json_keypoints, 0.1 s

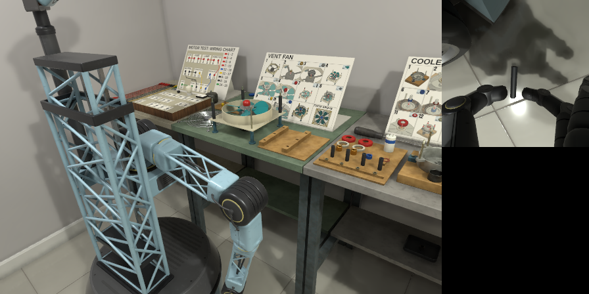R 93 -392 41, 10 7 -99, 87 -48 5, 24, tips 0 -26 158, 30 124 158, 0 22 160, -30 124 157. Camera -541 -924 1322, 68 58 -45, 61 -79 -8
{"arm": {"points": [81.4, -401.3, 160.4, 73.9, -381.6, 40.2, 112.8, -403.1, 42.5], "thumb": [0.0, -26.1, 158.1], "index": [30.3, 123.7, 158.0], "middle": [0.0, 21.7, 159.9], "ring": [-30.3, 124.4, 157.3]}}

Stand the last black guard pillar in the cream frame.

{"arm": {"points": [82.1, -399.5, 151.6, 74.8, -379.9, 31.4, 113.4, -401.3, 33.6], "thumb": [0.0, -25.7, 158.1], "index": [30.3, 124.9, 156.7], "middle": [0.0, 22.4, 160.0], "ring": [-30.3, 125.5, 157.0]}}
